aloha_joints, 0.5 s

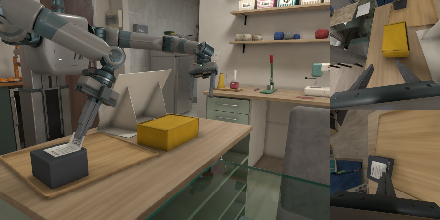R joints 100 36 -124 90 -96 89 64, 632 -386 110, -9 -50 -86, 15 85 -51, 0. L joints 84 43 -92 76 114 -55 -64, 755 201 160, 20 -58 -79, -98 -10 -17, 85. Torso joints 700. Base. Camera 1233 -872 345, -52 83 -21, 85 53 0
[1.463, 0.750, -1.601, 1.332, 1.996, -0.954, -1.122, 0.67, 1.737, 0.624, -2.158, 1.570, -1.679, 1.551, 1.114, 0.00, 0.700, 0.000, 0.000, 0.000]

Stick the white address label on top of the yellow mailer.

[1.466, 0.751, -1.602, 1.337, 1.994, -0.953, -1.118, 0.67, 1.786, 0.733, -2.120, 1.622, -1.649, 1.513, 1.054, 0.00, 0.700, 0.000, 0.000, 0.000]
